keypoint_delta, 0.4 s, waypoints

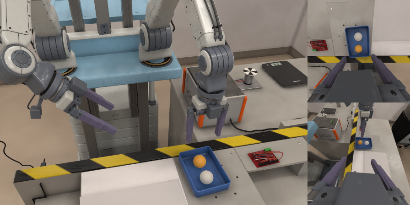R -112 451 497, 69 71 14, 19 0 -98, 80. L 141 556 536, 0 100 0, -96 0 -28, 80. Camera 700, 0 63 78, 100 0 0

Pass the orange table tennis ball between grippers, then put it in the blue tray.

R500500500499500504501500495 L500475499499499502499499502
